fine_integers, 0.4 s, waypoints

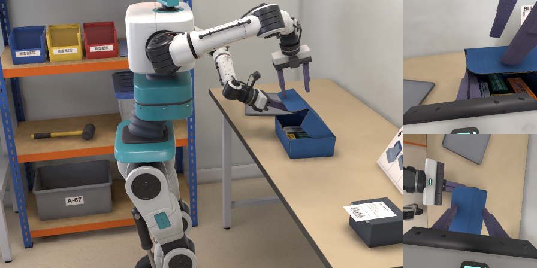R 521 66 197, 20 21 -96, 98 0 21, 75. L 536 134 97, 93 4 -37, 7 -100 6, 2. Base. Camera 26 -1814 857, 7 92 -40, 100 -9 -2
52103,6629,19651,21684,22263,4562,7497,53581,13411,9682,25830,1375,17628,209,0,0,0

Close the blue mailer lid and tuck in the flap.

52208,6642,19571,21668,22242,4607,7487,53588,13412,9500,25902,1397,17498,1809,5,6,3
